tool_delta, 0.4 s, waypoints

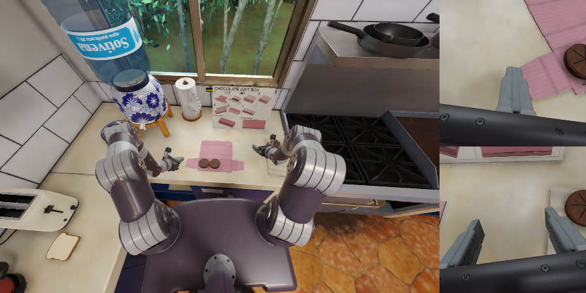R 267 788 525, -13 64 75, 98 0 18, 87. L -243 823 446, 40 67 62, 84 0 -55, 0. Base. Camera 864, 0 83 55, 100 0 0

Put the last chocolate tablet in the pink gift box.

R513621507474501521501 L500500500 B500500500
